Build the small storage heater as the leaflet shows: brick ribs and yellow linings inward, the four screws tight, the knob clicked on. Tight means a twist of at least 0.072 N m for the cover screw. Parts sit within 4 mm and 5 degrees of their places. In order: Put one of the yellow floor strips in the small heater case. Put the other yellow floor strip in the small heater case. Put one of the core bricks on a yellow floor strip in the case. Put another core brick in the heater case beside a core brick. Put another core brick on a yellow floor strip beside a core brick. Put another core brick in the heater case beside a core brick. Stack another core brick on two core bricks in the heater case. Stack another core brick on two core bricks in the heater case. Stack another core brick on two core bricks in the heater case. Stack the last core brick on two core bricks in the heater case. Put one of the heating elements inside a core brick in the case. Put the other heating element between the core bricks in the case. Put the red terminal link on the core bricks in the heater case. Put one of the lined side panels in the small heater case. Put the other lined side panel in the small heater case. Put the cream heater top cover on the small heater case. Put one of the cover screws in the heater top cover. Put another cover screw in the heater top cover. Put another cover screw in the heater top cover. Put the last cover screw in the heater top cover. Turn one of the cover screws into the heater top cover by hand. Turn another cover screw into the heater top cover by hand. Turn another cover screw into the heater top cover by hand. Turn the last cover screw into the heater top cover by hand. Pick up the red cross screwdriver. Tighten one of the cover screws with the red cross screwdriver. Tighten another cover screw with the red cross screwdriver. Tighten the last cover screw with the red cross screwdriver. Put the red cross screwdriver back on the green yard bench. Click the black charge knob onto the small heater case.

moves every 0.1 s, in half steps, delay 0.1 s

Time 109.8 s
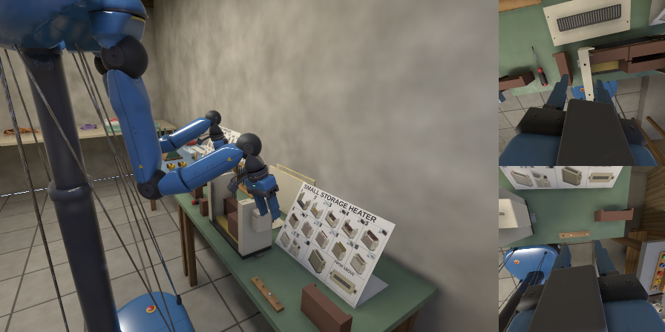C519 R518602430530596498562479425047e427577434 L466604558515599504527500404050e386574532

L473544595494438503500
L467546592494440503507
L460548589494440503500
L453548584494440503503
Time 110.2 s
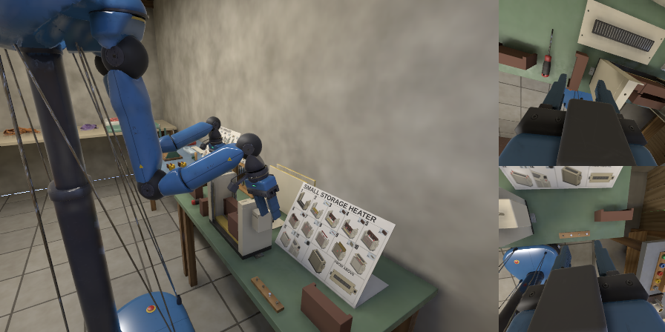C519 R518602430530596498562479425047e427577434 L459615579510599505568497427057e385574538

L448548581496440503500
L444548578496440503500
L439546575496440503500
L434546570496440503505
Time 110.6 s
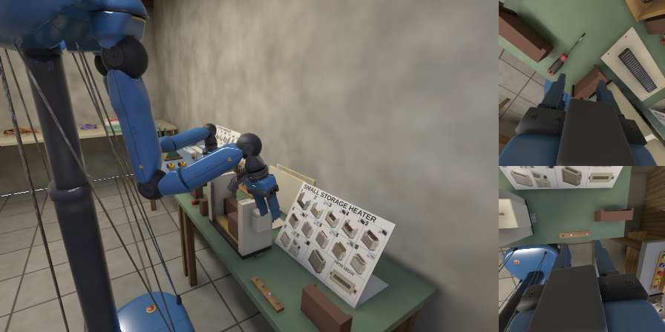C519 R518602430530596498562479425047e427577434 L447626596506600505594496465060e383574542

L429546565496440501500
L426546561496440501500
L421548554496440503500
L420546548496442503504
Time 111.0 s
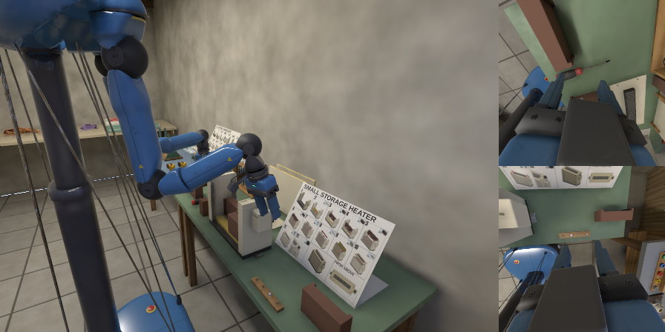C519 R518602430530596498562479425047e427577434 L432638611503600503599497511065e380573547

L419544542496444503500
L431536532496452503500
L450522518498466502500
L473510509500482502500
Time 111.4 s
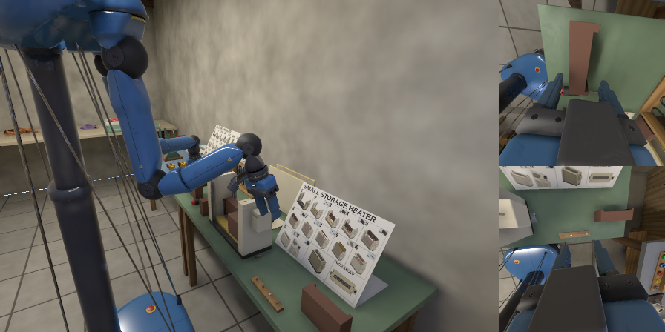C519 R518602430530596498562479425047e427577434 L417647619501600500589499546069e376573551

hold
L498496500500500500504
L500494500500500500500
hold
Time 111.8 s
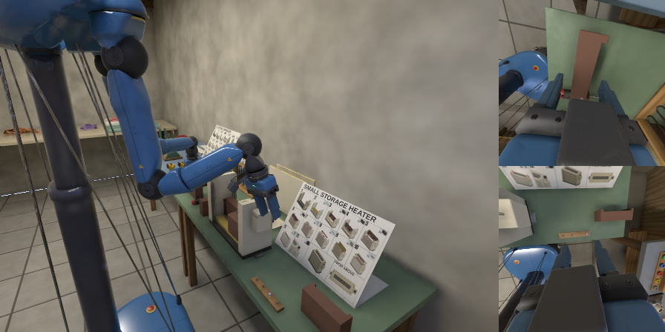C519 R518602430530596498562479425047e427577434 L413649620500600500585500553069e376573551

L500496500500500500497
hold
hold
hold
hold
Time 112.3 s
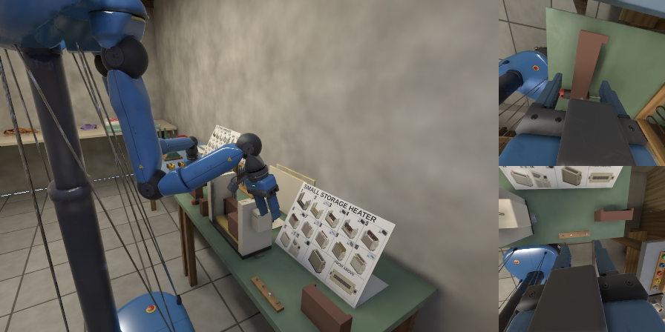C519 R518602430530596498562479425047e427577434 L413649620500600500585500553070e376573551

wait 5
L500496500
hold
hold
L498508509
L495522515
L494532511
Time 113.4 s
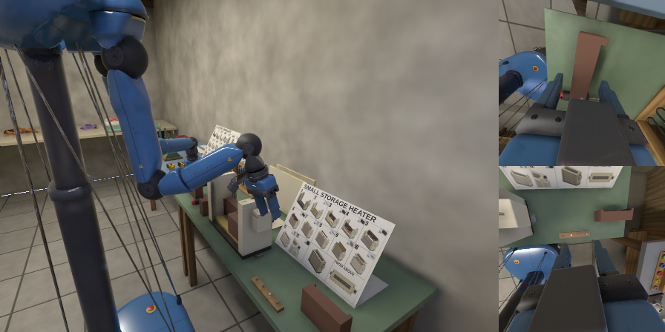C519 R518602430530596498562479425047e427577434 L413651621500600500585500553070e376573552

L496538503
L498526500
L500510500
L500502500
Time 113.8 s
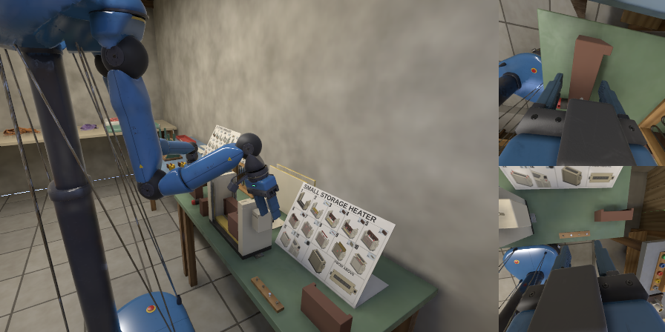C519 R518602430530596498562479425047e427577434 L412658622500600500585500553070e377571556

hold
hold
L500496500502500500460
L500496498500500500460
L500496498500500500460
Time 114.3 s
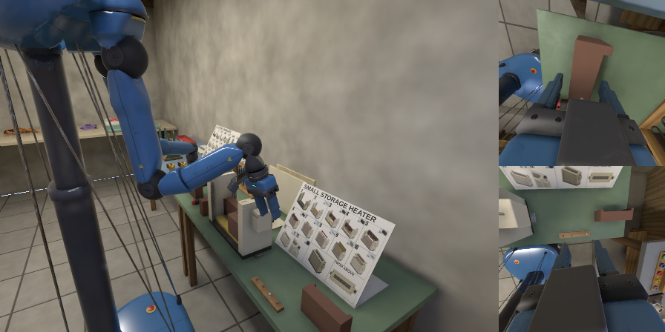C519 R518602430530596498562479425047e427577434 L412659622500600500585500553070e377571556

hold
L500494500500500500460
L500494500500500500460
L500494500500500500490
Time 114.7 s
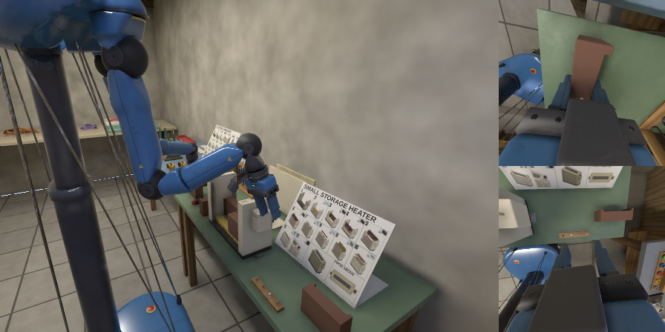C519 R518602430530596498562479425047e427577434 L412659622500600500585500553040e377571556

L500494500500500500490
L500494500500500500490
L500486500
L500478500
L500460502
L503442504
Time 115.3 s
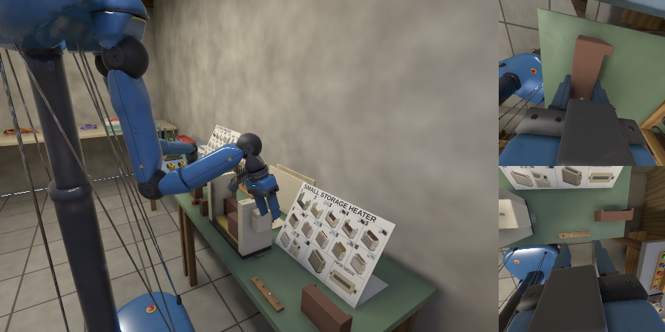C519 R518602430529596498562479425047e427577434 L412659622500600500585500553040e377572555

L500444502
L500446498
L500462498
L502478500
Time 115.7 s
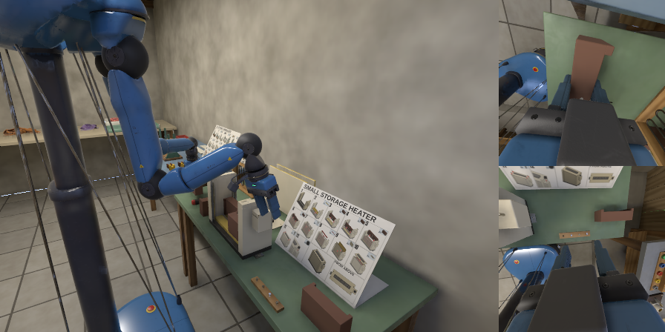C519 R518602430530596498562479425047e427577434 L412650622500600500585500553040e376572553

hold
hold
hold
hold
